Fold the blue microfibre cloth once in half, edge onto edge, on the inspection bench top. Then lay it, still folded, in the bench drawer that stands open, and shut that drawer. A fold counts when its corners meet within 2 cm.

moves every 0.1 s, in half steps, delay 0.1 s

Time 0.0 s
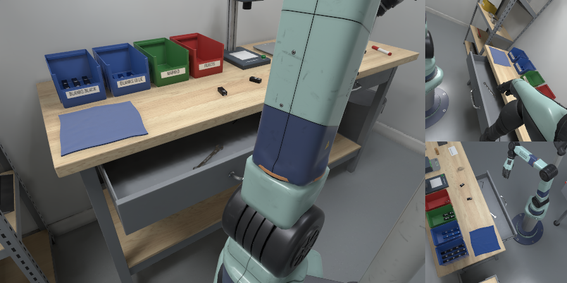C536 R563553398500600500402500522096t515488623i521606624m504606625r487607622l472604602e529491324

hold
Rm500498500
Ri498500500m500481499r500489501l500498501
Ri496500500m500456485r500458494l502476507
Ri495500500m502445462r502437467l506446496
Rm502460457r503450448l507440468
Ri498500500m502483470l505463455
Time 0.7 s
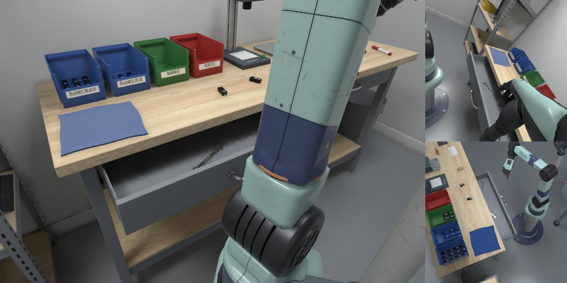C536 R563553398500600500402500522073t515488623i516604624m505547590r489542590l477549597e529491324

Rl501489465
Rm500499494l500500486
Rt500501500i500499500m500500495r500501495l500501494
R493502500500502500500t500512501i500489501
R479504500500508500500t500515501i500487501
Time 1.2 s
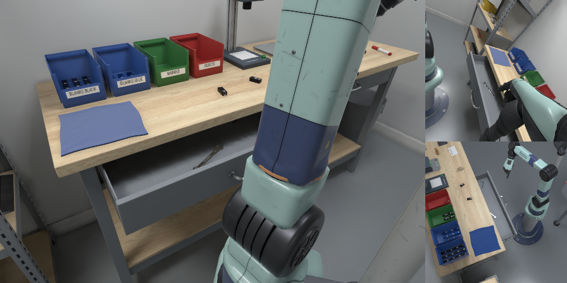C536 R563553398500600500403500522066t515491624i515601625m506543575r490540567l478539560e529491324

R454510499500516500500t500515501i500485501
R428514497500528500500t500513500i500486500
R398522496500540500500t500514500i500487500
R375526497500548500500t500513500i500488500
R359530497500554500500t500511500i500489500
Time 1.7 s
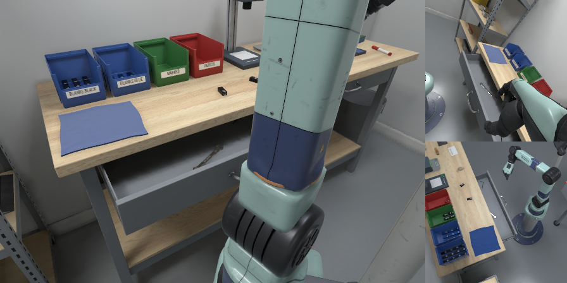C536 R550556398500600500408500539031t515515624i515578625m506543574r490540566l479539560e520490315

R351530494500558500500t500508500i500495500e403520393
R348532495502558501500t500501500i500496500e404528391
R348532495502560501500t500502500e404536391
R348532495502558501500t500502499i500496499e409544394
R348532495502560501500t501511498i501488498m500500498r500500497l500500498e413550399
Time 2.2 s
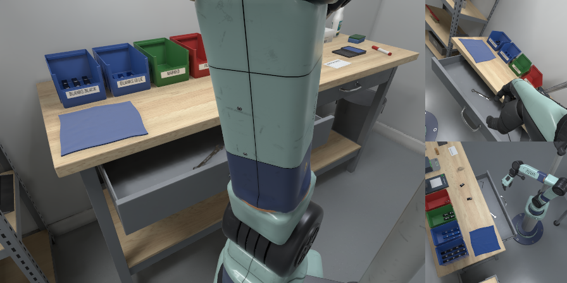C536 R518562397500600499432500573019t515523624i516570625m506543574r490540566l479539560e503495296

R348532495502558501500t500503499i500497499m500501500r500500499l500500499e414556404
R348532495502560501500t500508499i500493499m500500498r500500498l500500498e412564412
R348532495500558500500t499496501i499506501m500500501r500500502l501500501e404570422
R347532497501558498500e396580433
R347532497500558500500m500500502e384592445
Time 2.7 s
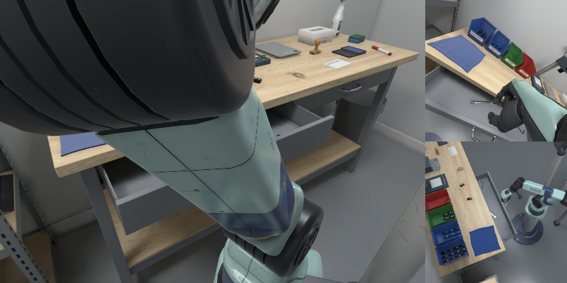C536 R493567396500600499460501592015t515526624i516568625m506543573r490540566l479539559e486507279

R347534497502560501500e375606453
R347534497502560501500e369620463
R347534497502560501500e368634472
R347534497502558501500e374640487
R347536497499558502500e383644499
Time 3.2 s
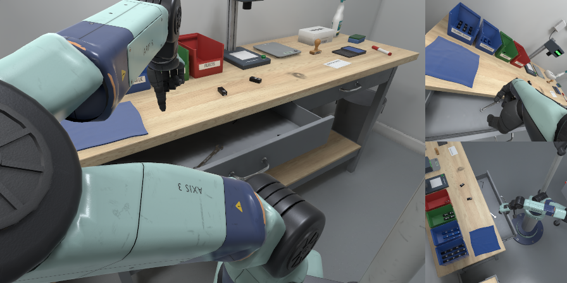C536 R464573395500600500498500600018t515524624i515570625m506543574r490540566l479539559e461529272

R347536497499558502500e395640511
R349536498499560502500e419612520
R350536496500560500500e439580529
R350536496500560500500e459540539
R354538496500554500500e469516545
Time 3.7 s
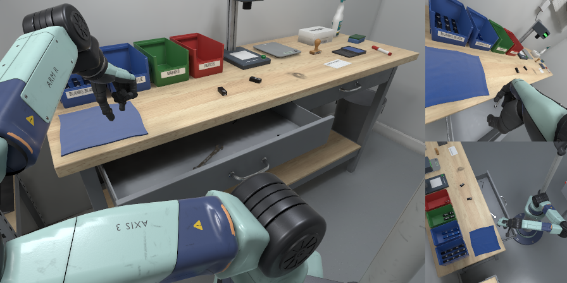C536 R432581394501600500539500592018t515524624i515570625m506543574r490540566l479539559e445550275

R363540497502548501500e471510550
R381548498501538503500e477502547
R400556497501526503500e477510540
R420560498499516502500
R437560498e484518523
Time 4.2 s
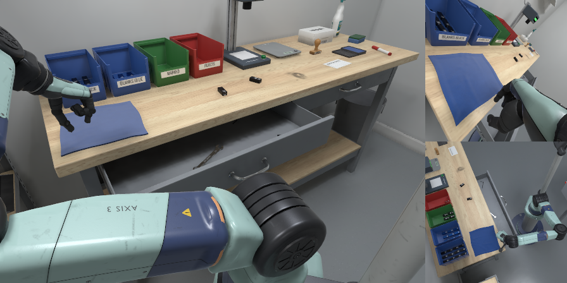C536 R412590394500600500558500582018t515524624i515570625m506543574r490540566l479539559e441552284

R452552500e491508516
R466540499e497496512
R478526499e500490507
hold
hold
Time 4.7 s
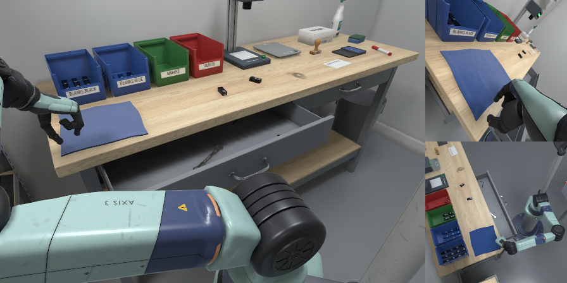C536 R406596393500600500558500581018t515524624i515570625m506543574r490540566l479539559e439552286

hold
hold
R495512504t500498500i499502500
R490524506
R485538510i500501500
R485542510500502500500
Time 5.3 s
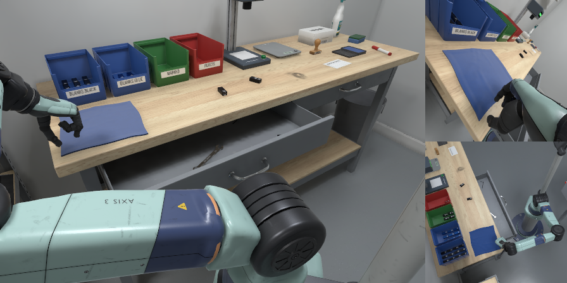C536 R405599394500600500558500581020t515522624i515572625m506543574r490540566l479539559e439553287

R491542508e491516508
R494538506e497504505
R496530502e501492503
R497524501e503488502
Re504488500
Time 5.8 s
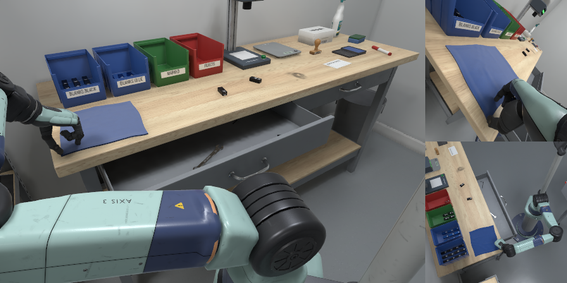C536 R403606395500600500559500581020t515522624i515572625m506543574r490540566l479539559e438554288

hold
hold
Rt501504500i500496500
R502506501
R504506505t501510500i500491500
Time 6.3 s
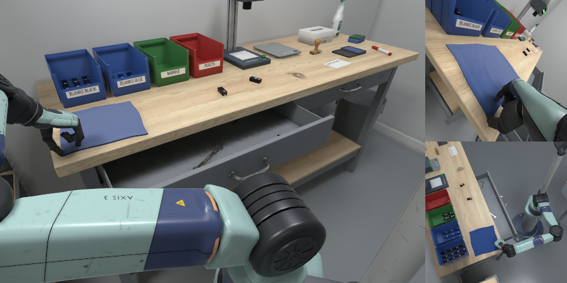C536 R403606395500600500559500581018t515524624i515570625m506543574r490540566l479539559e438553288

R507506508t500502500i500498500r500500499
R507506508t501507498i501492498m500500498r500500498l500500499
R507508508t501513497i502487497m500500497r500500497l500500497
R507506508t502514497i502487497m500500497r500500497
R506506506t501509498m500500497r500500497l501500497
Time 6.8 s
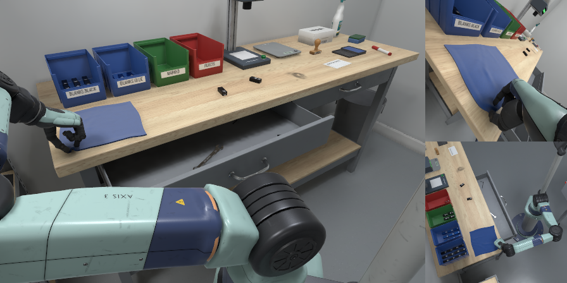C536 R404607397500600500559500581000t516537622i517557623m506543572r490540564l479539557e438553289

R504504505t500506498i500494498m500500497r500500497
Rt500507498m500500497r500500497l501501498
Ri501494498m500500497r500500497l500500498
Rm500500497r500500497l500500498
Rt500507498i501493498m500500497l500500498
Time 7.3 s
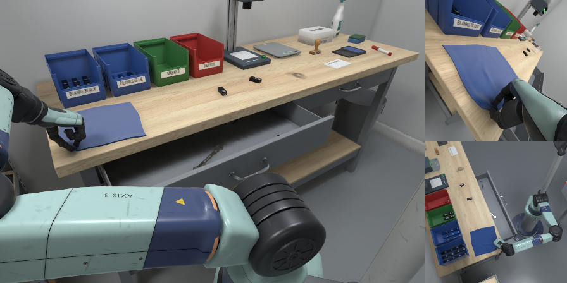C536 R405607397500600500559500581000t516538622i517556623m506544566r491540559l479539553e438553290

Rm500500497r499501498l500501498
hold
Rt500508498i501493498m500501498l500501499
R500496504499500502500r500501499l500501499
R501486510498500503500
R506472522496500511500t500509497i501492497r500502499l500501499
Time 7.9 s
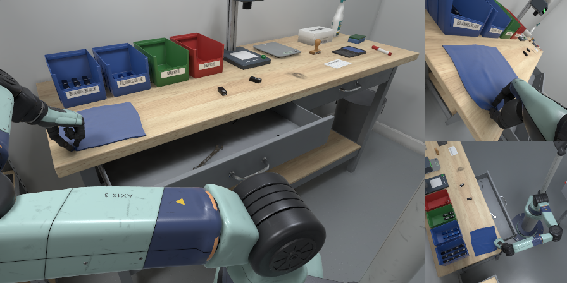C536 R405606398499600499559501581000t516538623i516556624m506545563r490541557l478541551e438552290

R512458535493498517500t501509497
R521448551488498525500
R531448566485498530500
R543458578483498534500
R552470586483496537500
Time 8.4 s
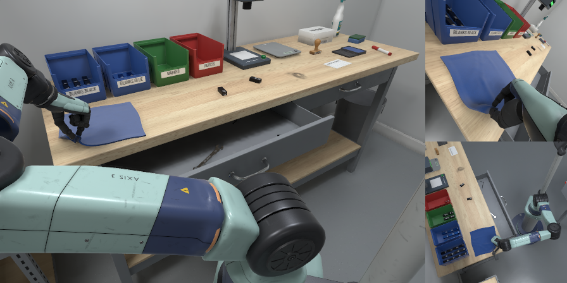C536 R408598407484598492557516581000t516538623i516556624m506545563r490542556l478542551e441541299

R559486590484496535500
R562496589485498533500e519450587
R554504575488500525500e475532564
R534502550493500517500e453574537
Re453580514
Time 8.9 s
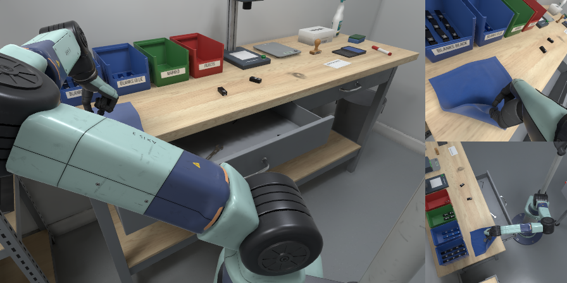C536 R417596421467593483552533579000t516538623i516556623m506545563r490542556l478542551e441537313

hold
hold
hold
hold
R500500500
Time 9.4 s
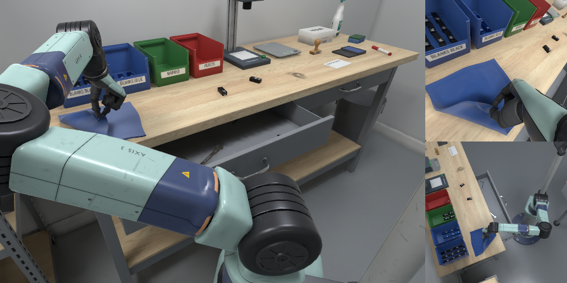C536 R418596423465592482550535579000t516538623i516556623m506545563r490542556l478542551e437543313

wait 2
R504500505504500500500
R509502512510500503500
R519504523519502504500
R528506535527506506500
R539506541532510509500
R548508541533514510500
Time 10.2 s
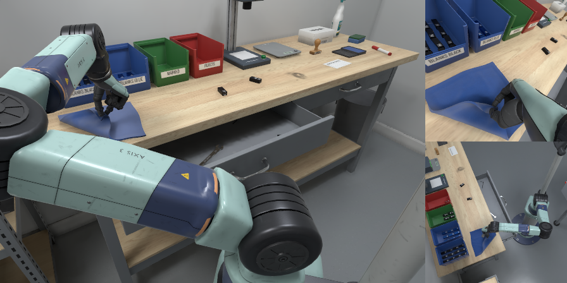C536 R421597427462592493551527582000t516538623i516556624m506545563r490542556l478542551e437545311

R554508531525518512500
R559510518515522511500
R562508504502528513500
R563508490492532514500
R561506478484534516500e504490500
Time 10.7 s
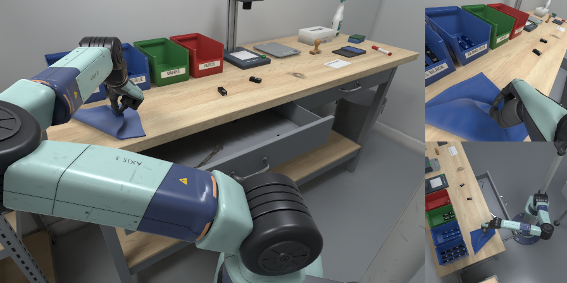C536 R431598432456589507559523577000t516538623i516556624m506545563r490542556l478542551e437545309

R559506470479534516500
R554506462477534516500
R550506457473532514500
R545506454471530513500
R540506454471526511500
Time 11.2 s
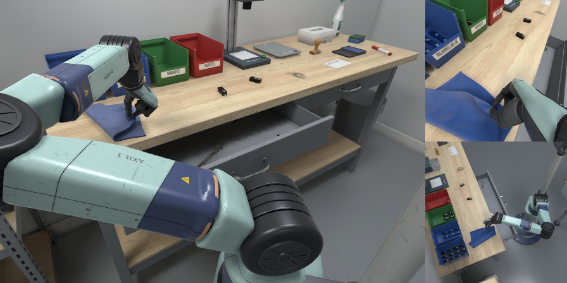C536 R441599426448585506571539558000t515538623i516556624m506545563r490542556l478542551e439542309

R534508453472522509500
R531506455473518507500
R524504458474514506500
R519502463477510503500
R514502471483506502500
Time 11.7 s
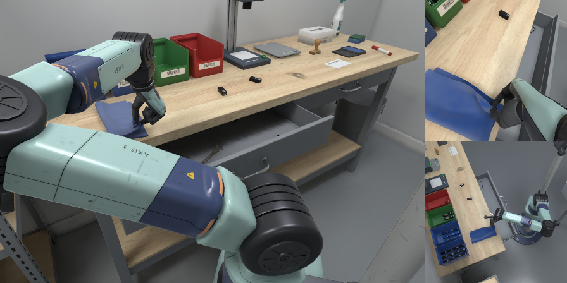C536 R447600417444583498575552540000t515538623i516556623m506545563r490542556l478542551e441537309

R510502478
R505502487493502500500
hold
R501500498497500501500
hold
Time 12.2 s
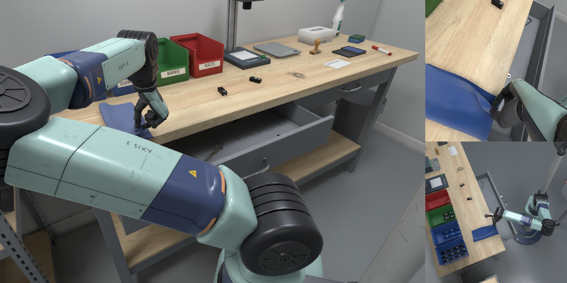C536 R449601413443582494576555535000t515538623i516556623m506545563r490542556l478542551e442536309

hold
hold
Rt501507498i501494498l500500501
Rt501499500i500501500m500501503r500499502l500500503
Rt501490501i499510501m500497506r500498507l501498506
Rt501487502i499513502m500499506r500498508l501498505
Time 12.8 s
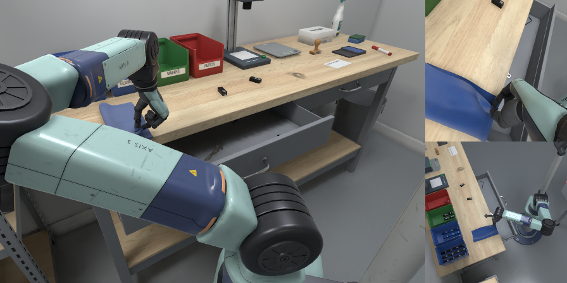C536 R449601413443582494576555535001t515535623i516559624m507544566r490541559l478541554e442536310

Rt500488501i499511501r500499506l500499503
Ri499505501m500500502r500500504l500500502
Rt500498500m500500502
Rm500500502l500500502
R500498500m500500502
R502492501m500500502
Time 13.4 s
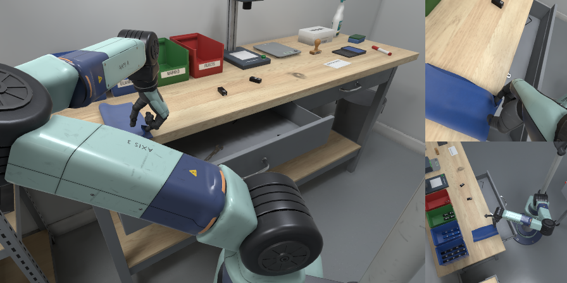C536 R449601413443582494576555535017t515524624i515570626m507543572r490540566l478540559e442536310

R505484503500498500500m500500502l501499501e499500502
R509476505501496498500e502496504
R508468507501488494500t500496500i500504500m499501501e503494502
R503466506504476486500e505492499
R495466504508460479500e504496493
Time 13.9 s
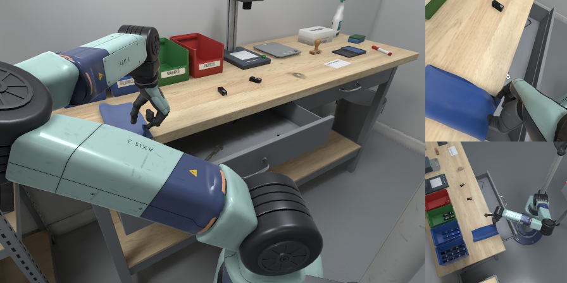C536 R450596414445583492575553539021t515522624i515573626m506544574r490540566l479539560e442535310

R486474501510446471500
R476478498510434467500
R471484495510426462500
R468488495513422461500
R468492495516422465500
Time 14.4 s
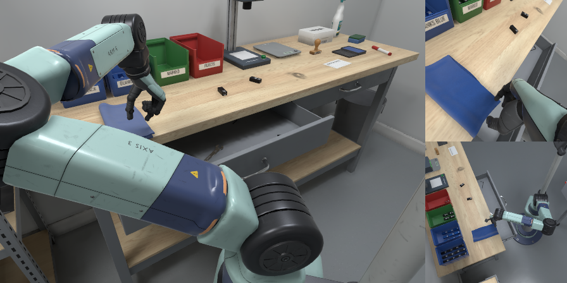C536 R447593413467592481564537567023t515520624i515574626m506544574r490540566l479539560e443535306

R471496495519420472500e512492456
R474500497521418480500e524478454
R479506497523416488500e537462457
R480510498525414493500
R483514497524414498500
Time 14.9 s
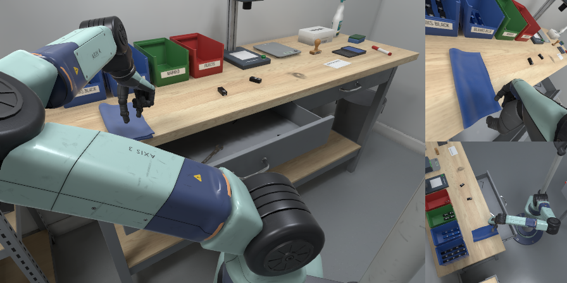C536 R443593413492598482525519595023t515520624i515574626m506544574r490540566l479539560e448530298

R485514498524412498500
R487514499523416500500
R488512500522424499500
R489510498519438499500
R492506498514452499500
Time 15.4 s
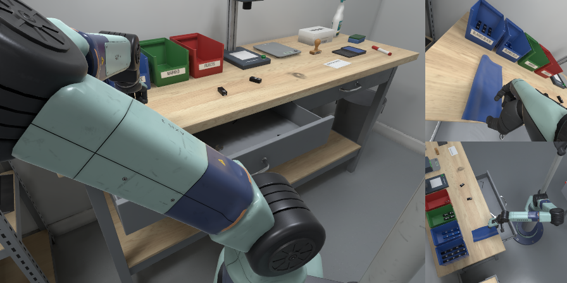C536 R441595413500600496467504594023t515520624i515574626m506544574r490540566l479539560e464513300

R494504499509468501500
hold
hold
R500500500502498501500
hold
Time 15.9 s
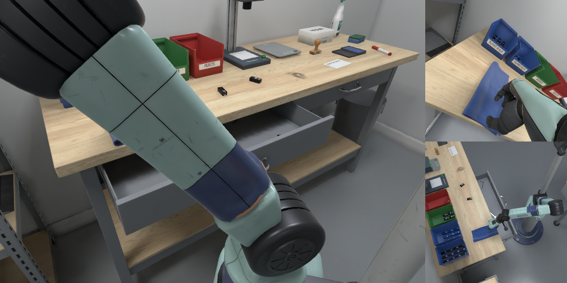C536 R440596413500600500454500589023t515520624i515574626m506544574r490540566l479539560e471507303

hold
hold
R501514503500498500500
R500526504500496500500
R500540507500494500500
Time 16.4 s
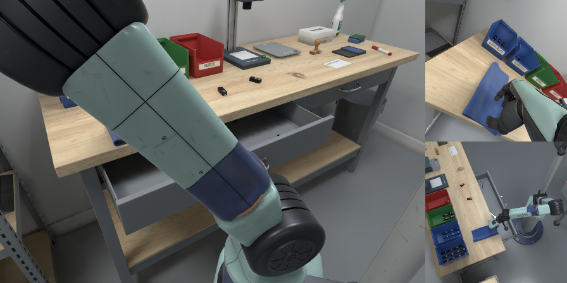C536 R440598413500600500453499588023t515520624i515574626m506544574r490540566l479539560e471507304

R499546506500494500500
R500544504
R501540503500496500500
R502532501
R500524500
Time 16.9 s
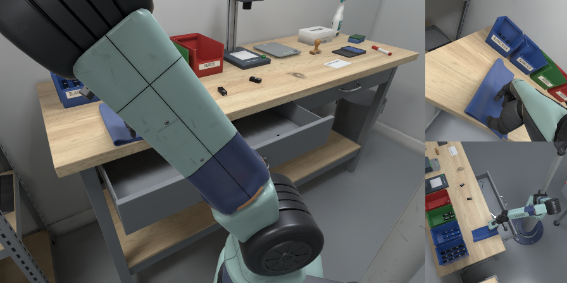C536 R440605414500600500451500587023t515520624i515574626m506544574r490540566l479539560e471506310

R500516500
hold
hold
Rt499506500i500495500
hold
Rt500506500i500494500
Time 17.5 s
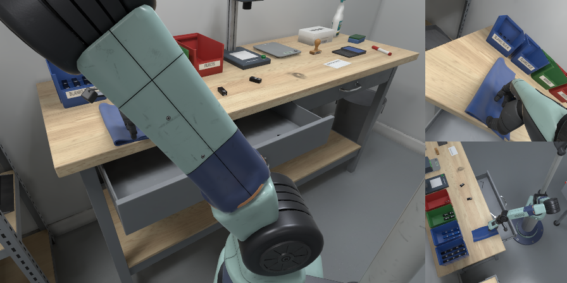C536 R440606415499600501451499587022t515521625i515572626m506544574r490540566l479539560e471506311

Rt500502500i500497500
Rt501508498i501491498m500500499r500500499l500500499
Rt501515497i502484496m501500497r500500497l500500497
Rt502518496i503481495l501500497
Rm500500497r500500497
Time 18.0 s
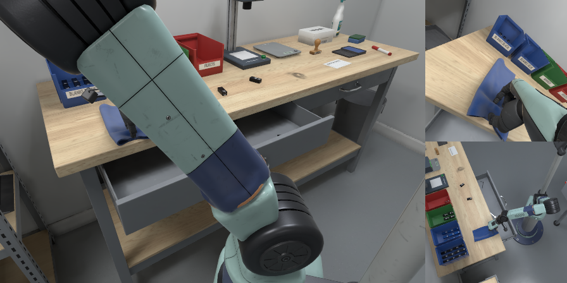C536 R440606414500600500451499587002t515534622i517557622m507544571r490540564l479539557e471506311

Rt501510498i501492498m500500497r500500497l501501498
R500508500t501510497m500500497r500500497l500500498
Ri501492498m500500497r500500497l500500498
Rt501511497i501491497m500500497r500500497l500500498
Rt501511497m500500497l500501498
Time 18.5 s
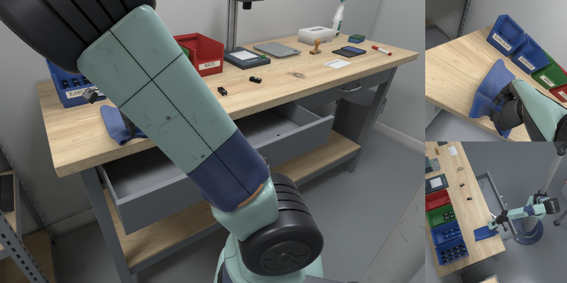C536 R440606415500600500451499587001t515534622i517556623m507544567r490540560l479540554e471506311

Rt501512497i501491497m500500497r500501497l500501498
Rl500501498
R500502500i501490497m500501498
R499494502t501513496r499501499l500501499
R498478503
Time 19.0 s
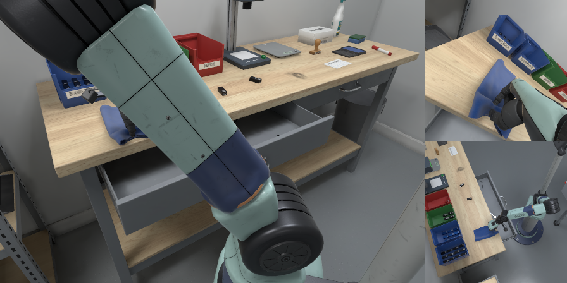C536 R440606414500600500451500587001t515535623i516556623m507545563r490541557l478541551e471506311

R497462505i502489496r500502499
R496448507t502513496
R496444507
R496450507
R497462505t502513496i502488496
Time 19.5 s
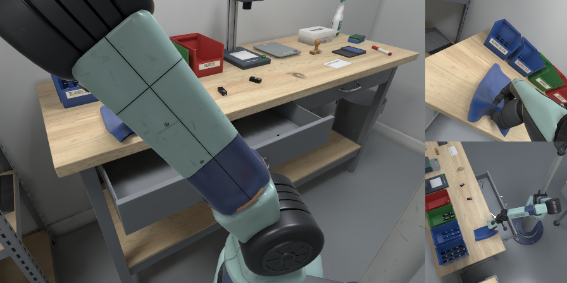C536 R439598416500600501451499587000t515535623i517556624m507545563r490543556l478542551e472506308

hold
R499488502t502514496
Ri502487495
Rt502515495
hold
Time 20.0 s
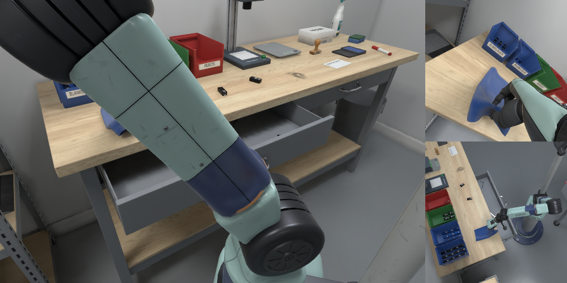C536 R439595416500600500451499587000t515536624i517556624m507545563r490543556l478542551e472506307

hold
R499488502
R497474505
R494446510
R491420516
R490392522e495504488
R491374523
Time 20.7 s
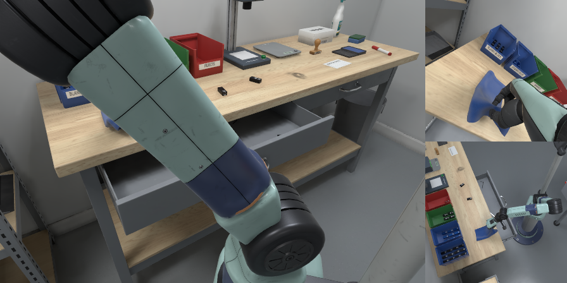C536 R438587418500600501451499587000t515536624i517556624m507545563r490543556l478542551e472506305

R506368522500494500500
R525372517502488501500
R556384511503480502500
R581398503505472503500
R605408498506466501500e626442506
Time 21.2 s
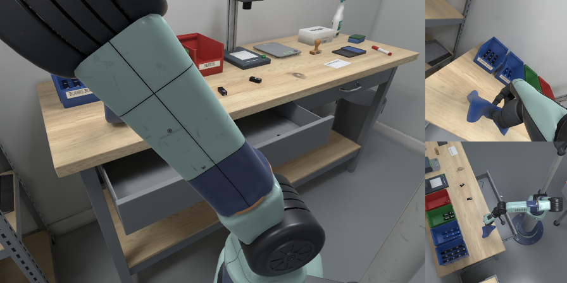C536 R441563421499600502445498584000t515536624i517556624m507545563r490543556l478542551e480501306

R619420495508460502500t501515495e637446507
R630434495508456502500e635456511
R635448495508450502500e621466515
R640466498509444501500i502486495e604474523
R642480499512438500500e589480533
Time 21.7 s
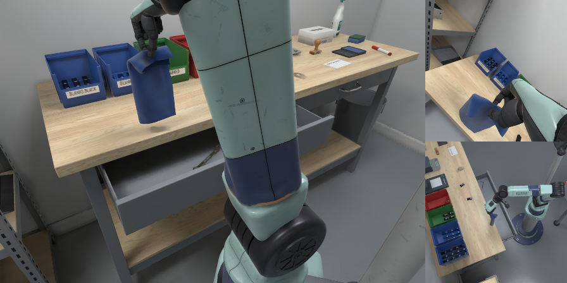C536 R467549420496600507423492563000t516536624i516556624m507545563r490543556l478542551e504493308

R638492501512434500500e587484546
R628498502512430500500t500515495
R608502505511426497500i503485494
R587506506510422494500
R565508508509420492500
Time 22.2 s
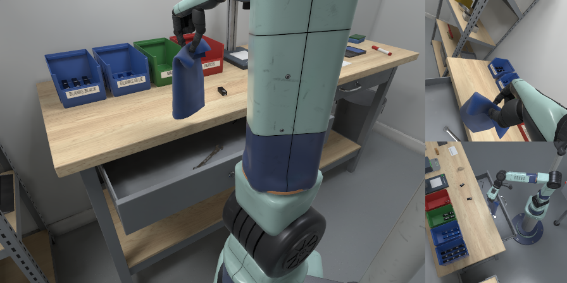C536 R488548421493599512404490527000t518537624i517556625m507545563r490543556l478542551e522490318

R550510510509420492500
R542514511509418492500e614520591
R535520511509420492500e605526591
R532530509508424491500
R527536506508432491500
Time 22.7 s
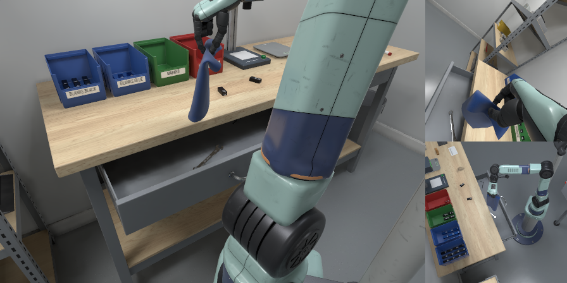C536 R498551423491598515405496470000t520537624i517557625m507545563r490543556l478542551e542494334

R520536505504448493500
R512530503503462495500
R506520501
hold
hold
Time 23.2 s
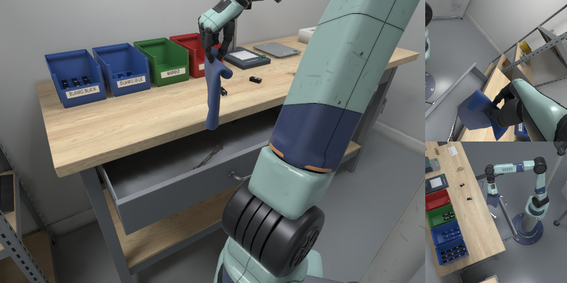C536 R500556424490598515415500447000t520537624i517557625m507545563r490543556l478542551e548497342

hold
hold
hold
hold
hold
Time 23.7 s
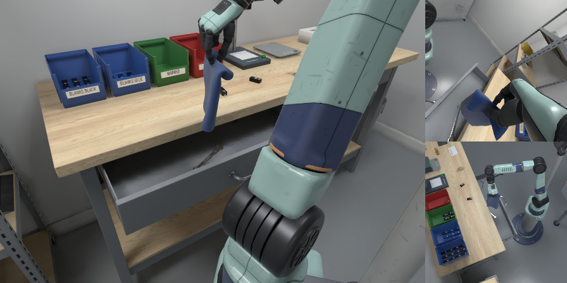C536 R500556424491598515416500446000t520537624i517557625m507545563r490543556l478542551e548497342

hold
hold
hold
hold
hold
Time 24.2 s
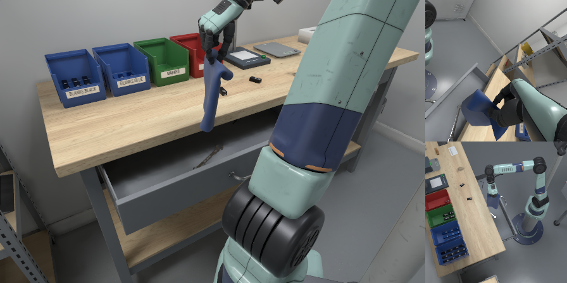C536 R500556424491598515415500447000t520537624i517557625m507545563r490543556l478542551e548497342

hold
hold
hold
hold
hold
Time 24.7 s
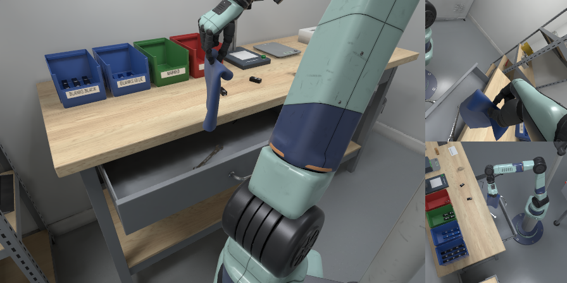C536 R500556424491598515415500447000t520537624i517557625m507545563r490543556l478542551e548497342

hold
hold
hold
hold
hold
